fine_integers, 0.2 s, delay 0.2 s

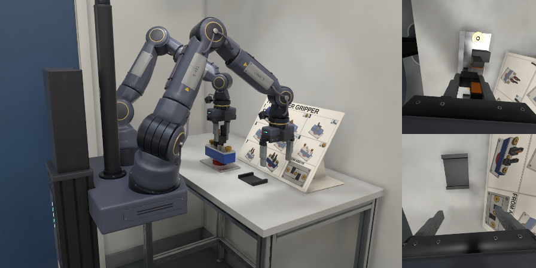R 481 -227 949, -1 0 -100, 100 5 -1, 110. L 426 37 976, 0 0 -100, 100 2 0, 36. Base. Camera -314 -1079 1326, 49 84 -24, 87 -50 0
48134,-22710,94891,-21633,-22704,52,11000,42587,3684,97562,-22031,-22387,22,3649,0,0,0

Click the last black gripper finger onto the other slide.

48134,-22716,94893,-21635,-22705,51,11000,42700,3695,96070,-22028,-22392,23,0,12,-4,1
